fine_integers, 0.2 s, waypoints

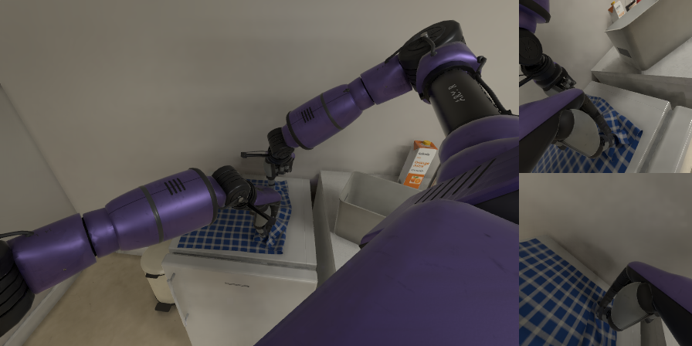R 779 -655 49, 0 0 -100, 74 -67 0, 0, tips 27 71 216, 29 95 217, 11 79 110, -17 75 98, -39 74 89. L 573 -449 50, 0 0 -100, -34 94 0, 0, tips 26 -69 216, 29 -95 218, 12 -79 110, -18 -75 98, -39 -73 89. Head -38 34. Camera 112 -55 729, 65 -51 -57, -61 -79 1
77904,-65467,4852,28671,12796,-62,0,2678,7063,21588,2874,9483,21745,1142,7888,11006,-1733,7505,9758,-3879,7362,8862,57276,-44851,4951,5488,-30905,27,0,2649,-6914,21643,2873,-9494,21789,1184,-7864,10953,-1754,-7550,9798,-3882,-7316,8902,-6615,5929

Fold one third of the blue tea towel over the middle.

78004,-65517,4730,28669,12799,-64,0,2982,9657,20589,3277,7140,20781,1128,7820,11007,-1756,7546,9710,-3735,7275,8921,57264,-44786,4747,5565,-30949,32,0,2919,-9632,20612,3312,-7032,20783,1173,-7872,11029,-1778,-7593,9737,-3776,-7296,8929,-6611,5900
